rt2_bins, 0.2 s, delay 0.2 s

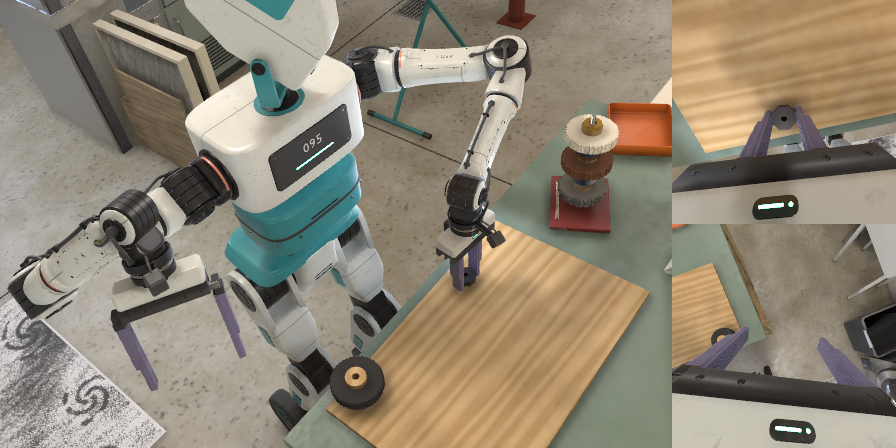R 367 -443 340, 31 -14 -94, -42 -91 0, 128. L 420 129 32, 0 0 -100, 0 -100 0, 42. Camera 982 -548 1166, -57 39 -72, 68 72 -15

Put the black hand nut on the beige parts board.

0 128 128 128 128 128 128 0 128 128 127 128 128 128 136
